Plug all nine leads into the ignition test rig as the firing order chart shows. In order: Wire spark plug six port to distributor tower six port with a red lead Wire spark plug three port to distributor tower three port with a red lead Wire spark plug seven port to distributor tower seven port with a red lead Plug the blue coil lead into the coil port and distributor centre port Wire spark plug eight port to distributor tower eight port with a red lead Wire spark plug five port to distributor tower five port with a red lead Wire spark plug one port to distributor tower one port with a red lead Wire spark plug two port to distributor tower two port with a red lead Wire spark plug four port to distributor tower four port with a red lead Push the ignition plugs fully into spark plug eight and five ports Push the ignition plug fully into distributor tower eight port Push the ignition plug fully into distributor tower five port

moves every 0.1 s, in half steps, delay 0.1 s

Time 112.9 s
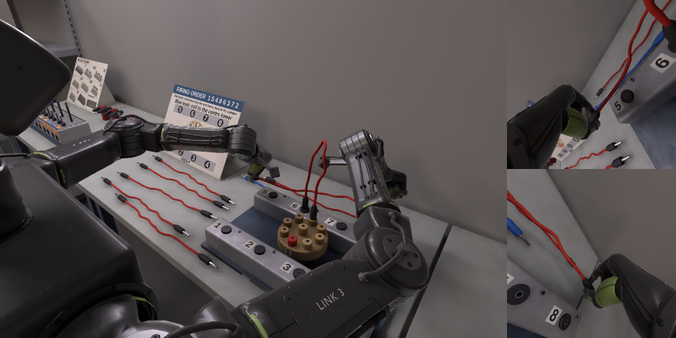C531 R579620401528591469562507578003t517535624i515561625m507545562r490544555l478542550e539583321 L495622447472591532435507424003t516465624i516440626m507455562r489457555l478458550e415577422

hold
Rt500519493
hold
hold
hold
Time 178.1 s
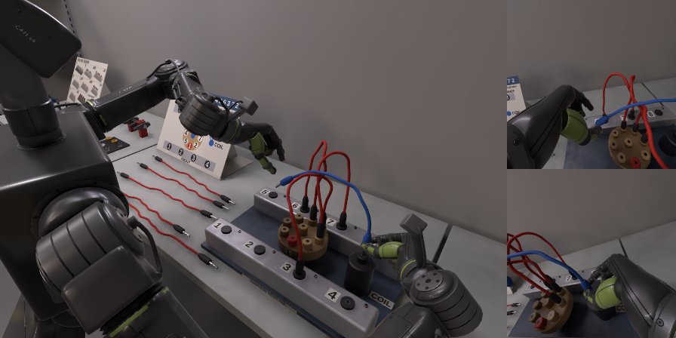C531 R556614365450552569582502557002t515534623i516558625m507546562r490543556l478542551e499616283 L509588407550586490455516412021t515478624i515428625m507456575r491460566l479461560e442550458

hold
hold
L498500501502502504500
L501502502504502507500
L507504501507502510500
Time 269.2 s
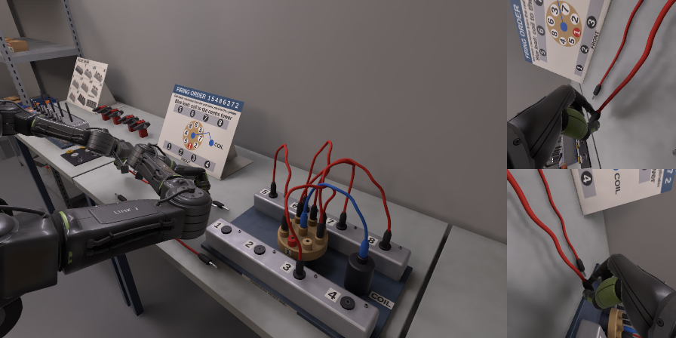C531 R457636437551579466556500583004t515533624i516559625m506545563r490543556l478542551e462594369 L372636495450579535443500418004t515467624i516441625m506456568r490460560l479460554e308577462

hold
Lt503479492m500500497r500499498l500499498
hold
hold
Lm500499499r499499499l500499499
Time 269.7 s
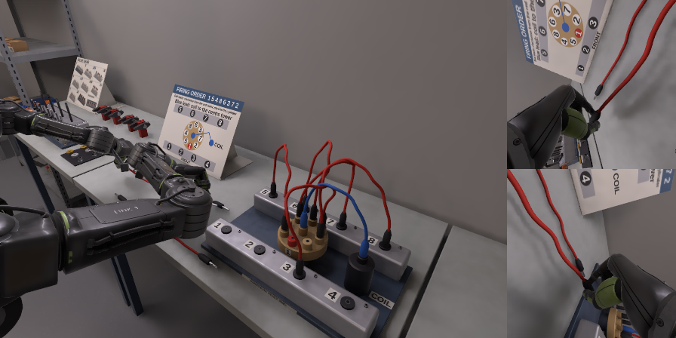C531 R457636437551579466556500583004t515533624i516559625m506545563r490543556l478542551e462594369 L372636495450579535443500418004t515467624i516441625m506456564r490459557l478459551e308577462

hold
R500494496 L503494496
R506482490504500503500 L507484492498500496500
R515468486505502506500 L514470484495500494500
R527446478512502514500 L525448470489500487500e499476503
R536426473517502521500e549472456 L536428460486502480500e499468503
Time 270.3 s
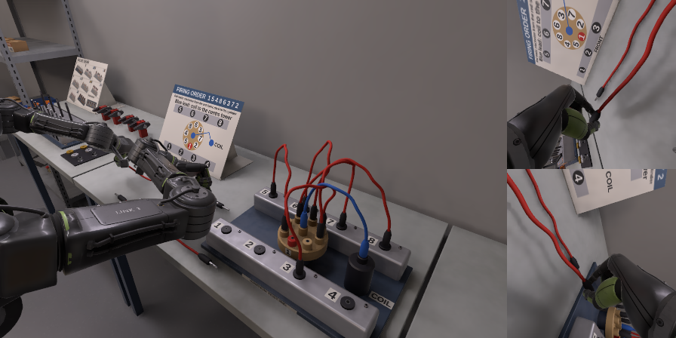C531 R459631435548582468556500583004t515533624i516559625m506545563r490543556l478542551e464593367 L374632492453582532443499418004t515467624i516441625m506455563r490458556l478458551e308576462

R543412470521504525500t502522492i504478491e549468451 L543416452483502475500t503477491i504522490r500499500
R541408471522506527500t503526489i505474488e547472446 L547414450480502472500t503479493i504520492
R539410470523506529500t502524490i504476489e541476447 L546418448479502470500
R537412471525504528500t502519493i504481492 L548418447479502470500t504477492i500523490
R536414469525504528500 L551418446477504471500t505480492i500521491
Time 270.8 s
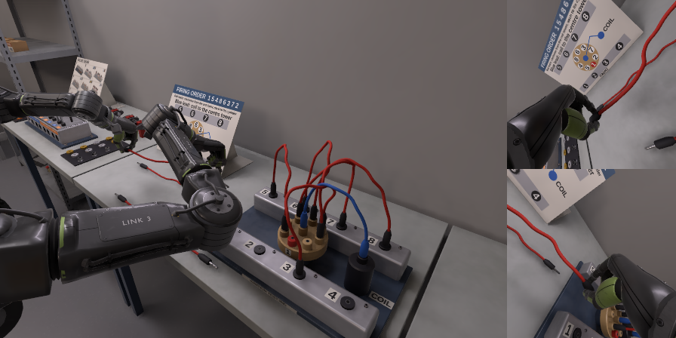C531 R470606427522597488560496580003t515534624i520559626m506545563r490543556l478542551e480585350 L389608477479597516441500419000t515459622i518450623m506455563r490457556l478458551e308567462

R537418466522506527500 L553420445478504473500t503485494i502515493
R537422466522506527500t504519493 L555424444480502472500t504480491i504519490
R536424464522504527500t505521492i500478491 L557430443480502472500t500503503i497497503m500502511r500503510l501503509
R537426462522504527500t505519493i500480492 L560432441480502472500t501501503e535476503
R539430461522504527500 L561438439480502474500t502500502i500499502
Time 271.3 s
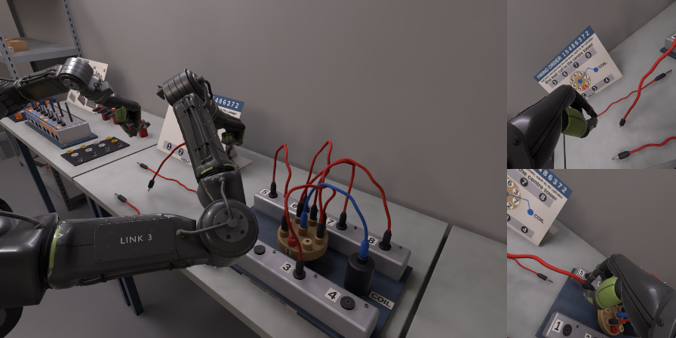C531 R478587420499600507564496576003t514534624i517560626m506545563r490543556l478542551e485582339 L404590463503600498439500421000t513460623i517448625m507457568r490460561l479460555e314563463

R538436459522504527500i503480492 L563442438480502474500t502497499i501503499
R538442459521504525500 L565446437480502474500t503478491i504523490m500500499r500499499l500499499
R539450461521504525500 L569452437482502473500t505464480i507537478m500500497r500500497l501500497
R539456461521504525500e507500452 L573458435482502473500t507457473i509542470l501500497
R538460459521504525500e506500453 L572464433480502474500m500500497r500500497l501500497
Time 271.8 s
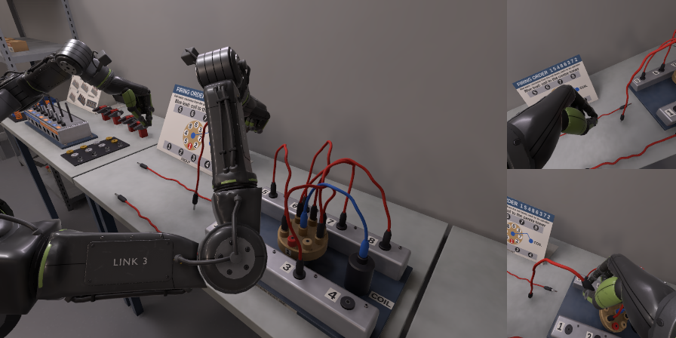C531 R488571410475593528568497573003t516534624i516560625m506545563r490543556l478542551e488581327 L423576445527594480437501422000t512457623i517451625m506457572r490460564l479461558e327559464

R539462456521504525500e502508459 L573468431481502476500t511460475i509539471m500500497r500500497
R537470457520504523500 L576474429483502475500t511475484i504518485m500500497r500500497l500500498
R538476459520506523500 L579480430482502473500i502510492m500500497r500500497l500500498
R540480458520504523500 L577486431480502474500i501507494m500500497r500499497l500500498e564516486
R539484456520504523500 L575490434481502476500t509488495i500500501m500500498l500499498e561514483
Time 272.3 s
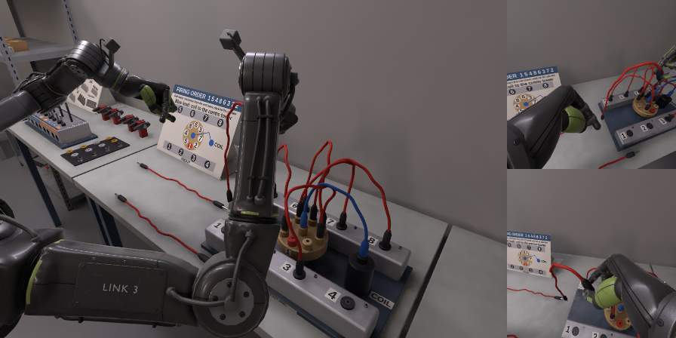C531 R500562399455575548572499569003t517534624i516560625m506545563r490543556l478542551e488584312 L449568423549578462436502423000t510440615i522475612m506452569r490460559l479461554e349560461

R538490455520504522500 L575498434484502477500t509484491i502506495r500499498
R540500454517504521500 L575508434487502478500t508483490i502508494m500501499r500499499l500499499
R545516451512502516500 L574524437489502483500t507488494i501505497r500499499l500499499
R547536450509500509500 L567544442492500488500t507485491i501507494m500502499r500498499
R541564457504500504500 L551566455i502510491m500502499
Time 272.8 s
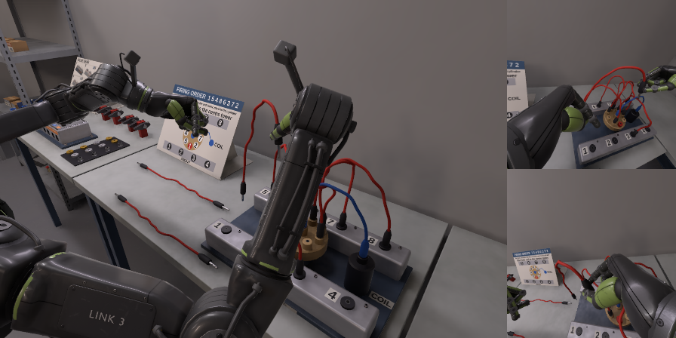C531 R511563387445560558574501568003t517534624i516560625m506545563r490543556l478542551e486589303 L468571407559565453435504424000t510439616i521470616m506450569r490459557l478459552e364567455

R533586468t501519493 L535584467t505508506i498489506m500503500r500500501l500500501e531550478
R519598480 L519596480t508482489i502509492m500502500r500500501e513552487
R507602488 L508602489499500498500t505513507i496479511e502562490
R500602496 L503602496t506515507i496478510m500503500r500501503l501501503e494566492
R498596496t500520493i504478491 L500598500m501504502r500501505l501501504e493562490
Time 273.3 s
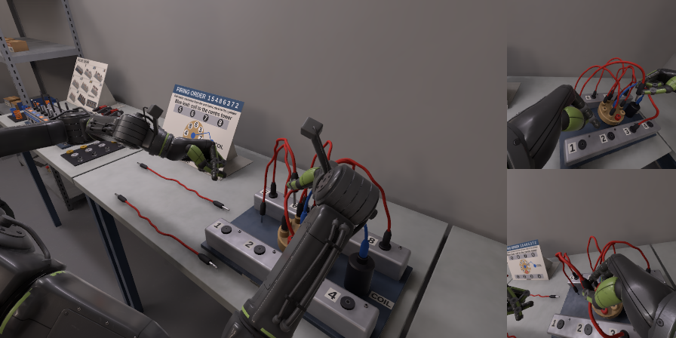C531 R518588380445558559574502568003t517534624i516560625m506545563r490543556l478542551e480600293 L477596400561563452435504424000t509443618i521470616m506451570r490458558l478459553e371581449

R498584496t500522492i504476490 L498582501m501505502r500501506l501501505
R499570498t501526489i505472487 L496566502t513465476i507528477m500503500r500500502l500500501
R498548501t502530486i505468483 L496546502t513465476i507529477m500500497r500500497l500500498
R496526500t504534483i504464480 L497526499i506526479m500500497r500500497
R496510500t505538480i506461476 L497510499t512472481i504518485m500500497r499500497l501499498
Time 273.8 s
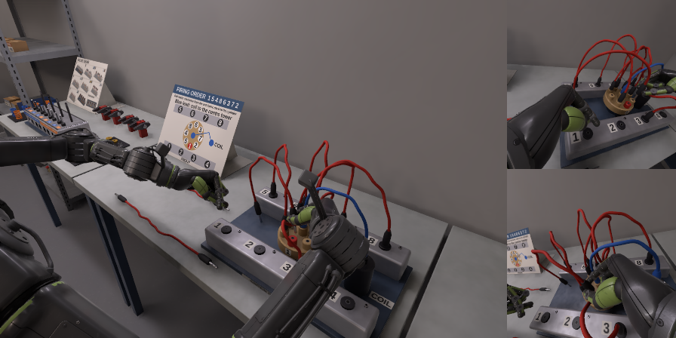C531 R519607380445559559574501568003t514534624i517559626m506545563r490543556l478542551e474610291 L477615400561563452435504424000t508442617i521472614m506453570r490459561l479460556e368595447

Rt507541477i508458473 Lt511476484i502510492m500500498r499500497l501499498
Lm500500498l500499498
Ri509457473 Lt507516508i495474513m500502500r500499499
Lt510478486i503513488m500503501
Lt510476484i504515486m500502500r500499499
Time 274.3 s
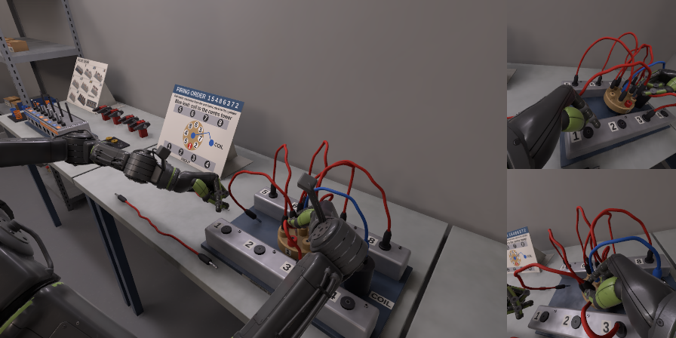C531 R518608380445559559574501568002t513535623i516560626m506545563r490543556l478542551e474611291 L477616400561563452435504424000t509443618i521470615m506452570r490458558l478459553e368596447

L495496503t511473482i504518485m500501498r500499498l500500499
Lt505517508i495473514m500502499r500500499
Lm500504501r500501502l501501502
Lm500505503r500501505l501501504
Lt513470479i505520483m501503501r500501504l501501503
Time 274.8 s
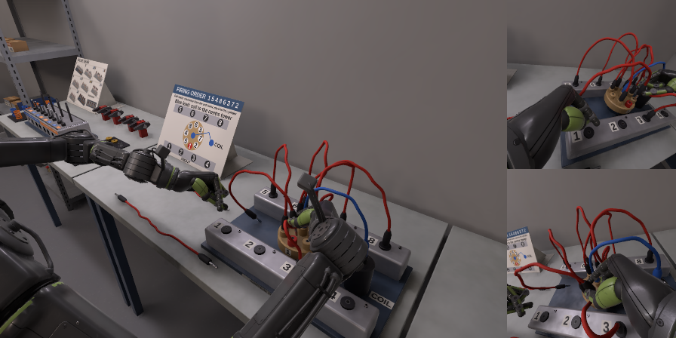C531 R518608380445559559574501568002t512535623i516560626m506545563r490543556l478542551e474611291 L476616401561563452435504424000t508448621i519463620m506453570r490459558l478460553e368596447

Lt512467478i507529478m500500498r500499500l500499500
R497494499 L494496501t510474483i505521484m500500498r500500499l500500499
R496490500 L487496504t508501499i499493502m500502500r500500501l500500501
R496484500 L477492507t504529507i494465512m500505504l501502503e486492512
R494478501t507534483i508462479m500501499 L467490510t505535508i493454514m500504504e479490517
